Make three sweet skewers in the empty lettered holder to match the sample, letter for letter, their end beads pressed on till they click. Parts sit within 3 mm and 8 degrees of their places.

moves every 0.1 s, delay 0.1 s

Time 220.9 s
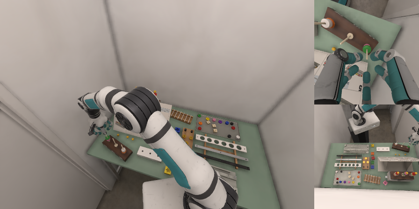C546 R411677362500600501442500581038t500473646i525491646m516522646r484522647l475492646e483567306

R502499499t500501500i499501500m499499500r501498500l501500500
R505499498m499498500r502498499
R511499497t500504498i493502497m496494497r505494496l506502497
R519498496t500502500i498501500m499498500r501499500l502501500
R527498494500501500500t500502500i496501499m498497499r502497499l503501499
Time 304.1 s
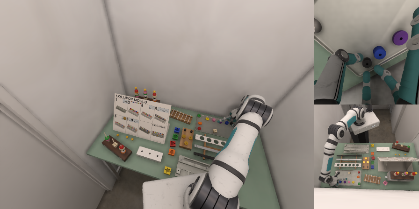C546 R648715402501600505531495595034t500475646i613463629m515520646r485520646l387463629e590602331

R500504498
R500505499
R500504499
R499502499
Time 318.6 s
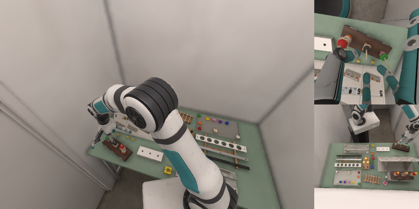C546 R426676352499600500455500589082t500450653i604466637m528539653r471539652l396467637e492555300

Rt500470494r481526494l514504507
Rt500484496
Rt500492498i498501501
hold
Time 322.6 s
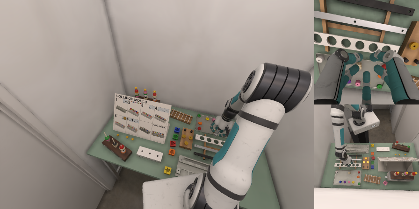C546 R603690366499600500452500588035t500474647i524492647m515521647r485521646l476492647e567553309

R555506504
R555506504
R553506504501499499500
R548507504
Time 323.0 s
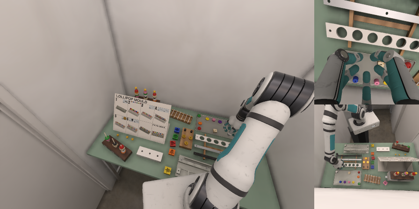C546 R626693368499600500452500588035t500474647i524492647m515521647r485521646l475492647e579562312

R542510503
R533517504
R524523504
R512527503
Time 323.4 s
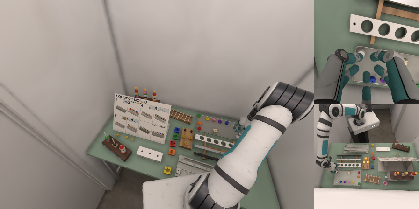C546 R643699370499600500452499588035t500474647i524492647m515521647r485521646l475492647e588573315

R505527502
R501524501
R500520501
R499516500500500500500
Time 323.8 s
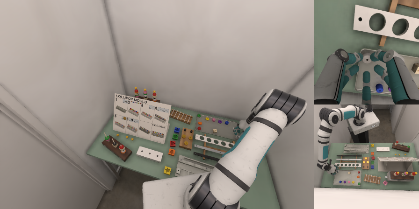C546 R646711371500600500452500588035t500474647i525492647m515521647r485521646l475492647e592581318

R499513499
R499508499
R499505499
hold
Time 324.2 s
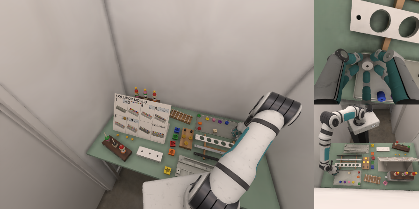C546 R646716371500600500452500588035t500474647i525492647m515521647r485521646l475492647e593584320

hold
Rt500502500i498501500m499498500r501499500l502501500
Rt500505500i495502500m497496500r503497500l504502500
hold
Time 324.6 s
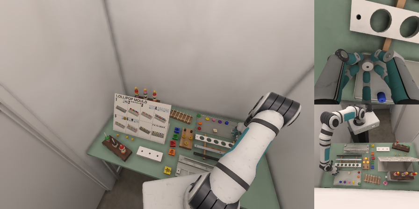C546 R646716372500600500452500588032t500476646i523493647m514520647r485520646l477493646e593584320

Rt500505500i495501500m497495500r503496500l505501500
Rt500505500i495501500m497495500r503496500l505501500
Ri495501500m497495500r503496500
Rt500499500i497501500m499499499r503496500l501500500
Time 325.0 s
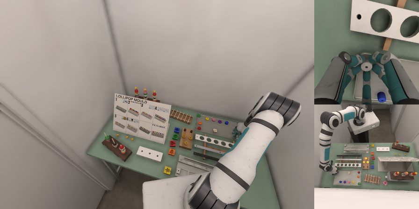C546 R646716372500600500452500588023t500481647i518494647m512516648r488516647l481494647e593584320

Rt500503499i496502498m496495497r502497498l504501498
Rt500507496i490503494m493491493r505492494l510503494
Rt500512494i485505491m490487491r508488491l515505491
R498497498i485505491m490486491r509488492
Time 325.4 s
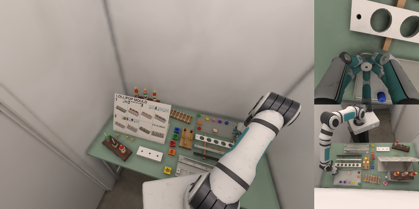C546 R646716372500600500452500588020t500481646i517494646m510515646r489515646l482494646e593584320

R498492498m491487492
R499485499
R499479498
R497473496
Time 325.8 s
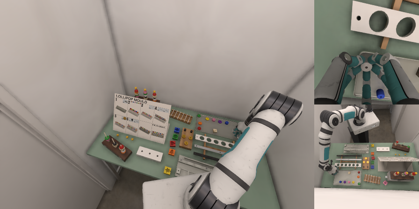C546 R645711371500600500452500588020t500482646i517494646m510514646r489515646l482494646e591580318

R492469493
R482468492
R471472491
R459479492
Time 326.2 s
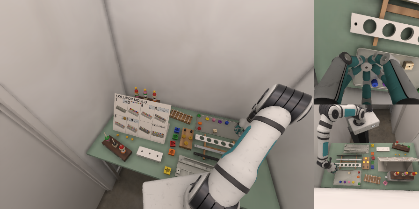C546 R638699369500600501452499588020t500482646i517494646m510514646r489515646l482494646e585568314

R450484494
R446488495
R445489495
R445490495500501501500
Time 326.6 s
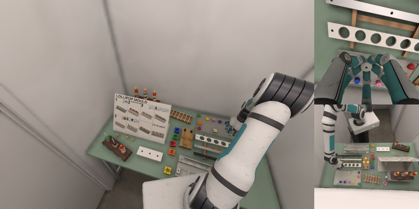C546 R617693367500600500452500588020t500482646i517494646m510514646r489515646l482494646e573557311

R445490495
R445490495i486504492l514506493
R446489495
R446489495
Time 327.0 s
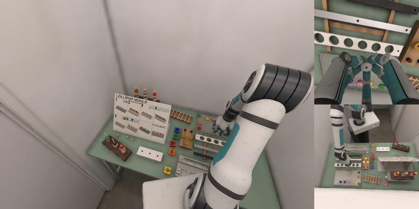C546 R593689365500600500452500588020t500482646i517494646m511514646r489515646l482494646e560549307

R446489496
R447489496
R447490495
R446490493
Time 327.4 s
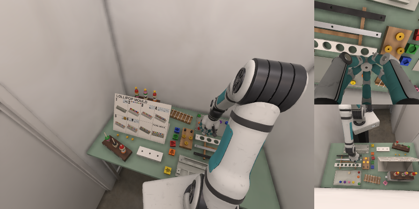C546 R570685364500600501452500588020t500482646i517494646m511514646r489515646l482494646e549544302

R446489491
R446488489500501501500
R447489487
R448489485
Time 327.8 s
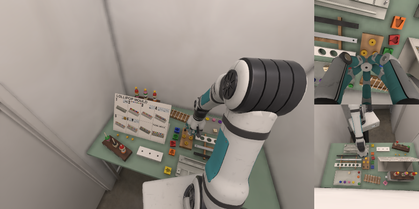C546 R547680360500600501453500588020t500482646i517494646m511514646r489515646l482494646e540540294

R448488483
R449488482
R450489481
R450489481
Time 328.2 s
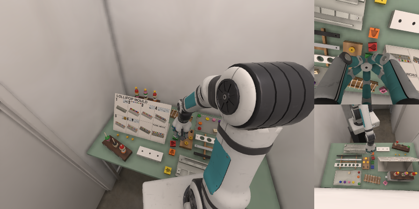C546 R525676353500600501453499588020t500482646i517494646m511514646r489515646l482494646e534537285

R449489483
R449491485499500501500
R448492488
R447493492
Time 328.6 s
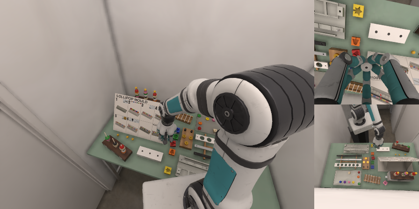C546 R502672346501600500453500589020t500482646i517494646m511514646r489515646l482494646e530536281

R446494495
R446496498500501501500m491488492l515506491
R446497501
R446498505
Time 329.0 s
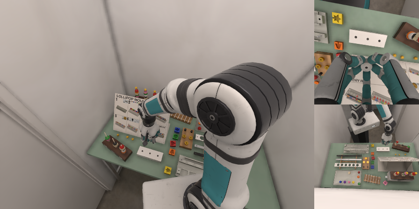C546 R479670345501600501454500589020t500482646i517494646m511514647r489515646l482494646e522538285

R446498507
R445499507
R445499506
R446499506
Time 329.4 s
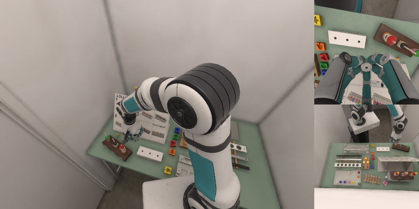C546 R455670348501600500454500589020t500482646i517494646m511514647r489515646l483494646e511543291

R448499506
R453499506
R459498505
R467498504
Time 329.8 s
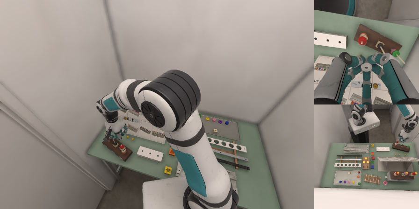C546 R435670351501600500454500589020t500482646i517494646m511514647r489515646l483494646e499549296

R475499503
R483499502m490489492
R490499501
R496499500500501501500
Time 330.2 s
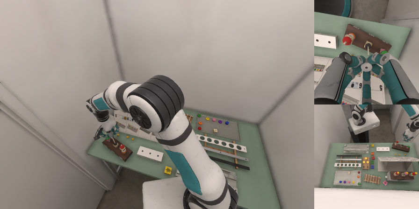C546 R426670352500600500454500589020t500482646i517494646m511514647r489515646l483494646e494553298

R500499499
hold
hold
R502501499
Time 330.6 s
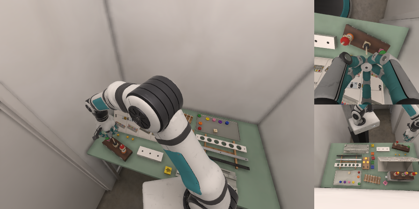C546 R426670352500600500455500589020t500482646i517494646m511514647r489515646l483494646e494553298

R502504499
R502509498
R501512498
R501513499
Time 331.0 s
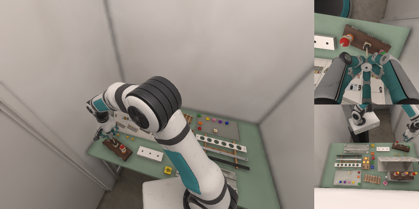C546 R426674352500600500455500589020t500482646i517494646m511514647r489515646l483494646e493554299

R501512499
R501511499
R501509499
R501507499
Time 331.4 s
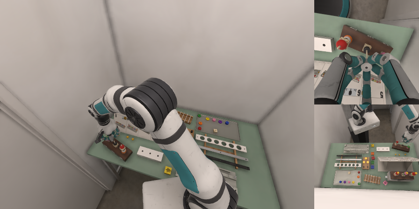C546 R426679352500600500455500589020t500482646i517494646m511514647r489515646l483494646e491556301

R501506499
R501504499
hold
R501499499
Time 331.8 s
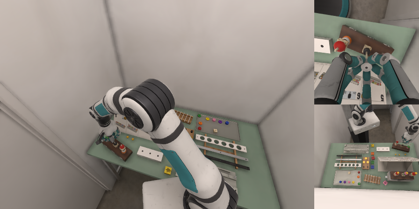C546 R426681352500600500455500589020t500482646i517494646m511514647r489515646l483494646e491557301

R501499499
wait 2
R501501499
R501504499
R501509499
R502513499
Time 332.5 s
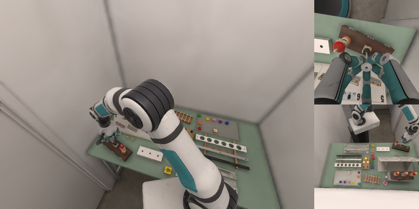C546 R426683352500600500455500589020t500482646i517494646m511514647r489515646l483494646e490558302

R502516500
R502517500
R501515499i486505492m489489492l515505491
R501513498
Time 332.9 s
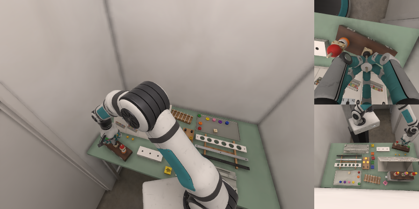C546 R426690352500600500455500589020t500482646i517494646m511514647r489515646l483494646e487561304

R501510499
R501508499
R501505499
R501502499
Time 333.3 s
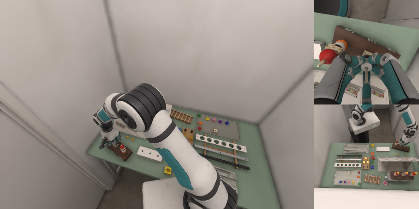C546 R426695352500600500455500589020t500482646i517495646m510515647r489515646l483494646e486563305

hold
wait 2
Rt500505497i493502496m495494496r505494496l508503496
Rt500501500i499500500m500499500r500499500l501500500
Rt500499500i501500500m500501500r500501500l499500500
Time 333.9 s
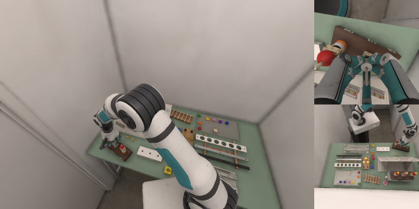C546 R426695352500600500455500589020t500482646i517494646m511515647r489515646l482494646e486563305

Rm500501500r500501500
Rt500499499i501500499m500501499r500500499l499500499
Rr499501499
Rt500495500i505498500m503504500r497504500l496498500
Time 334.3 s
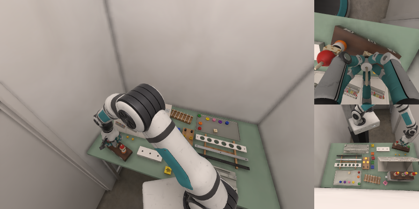C546 R426695352500600500455500589024t500480646i519494646m512516647r488517646l480494646e486563305

Rt500494501i506498500m504506500r496505500l494498500
Rm504505500l495499501
Rm502502500r499502500
R501497499l499500500
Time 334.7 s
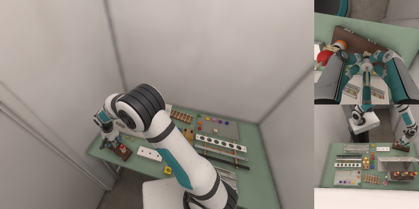C546 R426695352500600500455500589035t500475647i524492646m515521646r484521646l476492646e486563305

R501493499
R501487499
R502480499
R502473499
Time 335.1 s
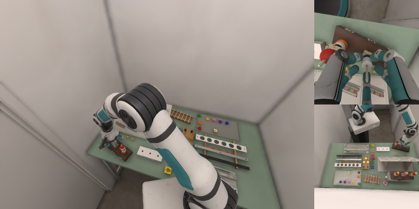C546 R426692352499600500455499589036t500474647i525492646m515521647r485522646l475492646e487561304

R501465500
R501466500
R501474499
R501485499
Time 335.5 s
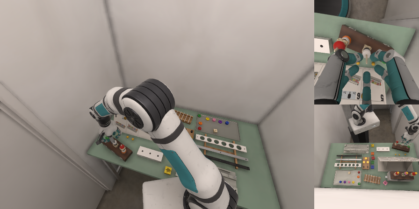C546 R426679352499600500455499589036t500474647i525492646m515521647r485522646l475492646e492556300

hold
hold
hold
R506498498500499500500t500501500m499499500l501500500
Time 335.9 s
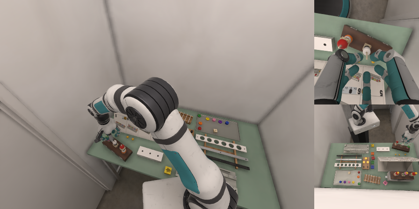C546 R426676352500600500455500589036t500474647i525492646m515521647r485522646l475492646e492555300

R511498498r500499500
R519498497500499500500
R528499495501498500500
R538499493501498500500t500499500
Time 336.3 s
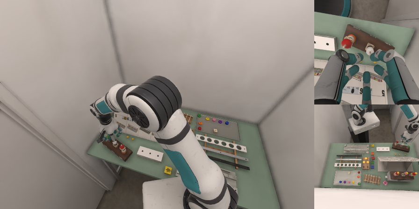C546 R431676351500600500454500589034t500475647i525492646m515520647r485521646l476492646e497552298

R545500492501497499500
R551499492501497499500
R554499492500496499500
R556499492500496500500
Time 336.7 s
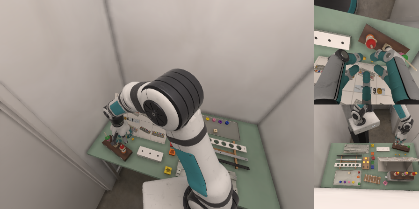C546 R451676348500600502450498586035t500474647i525492646m515520647r485521646l476492646e508545294

R555499492501496500500
R555499493501497499500
R556499493501497499500
R556500495501496499500
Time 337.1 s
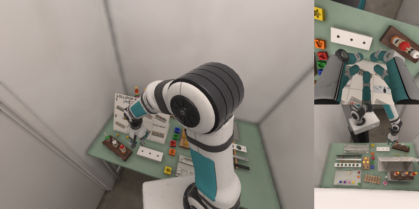C546 R474676345500600503445498584035t500474647i525492646m515520647r485521646l476492646e519539288

R556501498501496499500
R555502501501496499500
R555502504501497499500
R555503508501497499500
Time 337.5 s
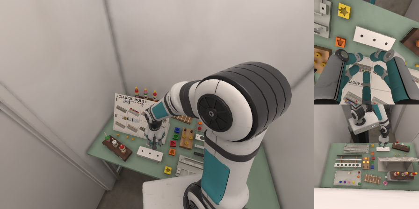C546 R497677345500600504440497580035t500474647i525492646m515520647r485521646l476492646e528537283

R554504511501496498500
R554505514501496498500
R554505516501496499500
R553506519501497499500
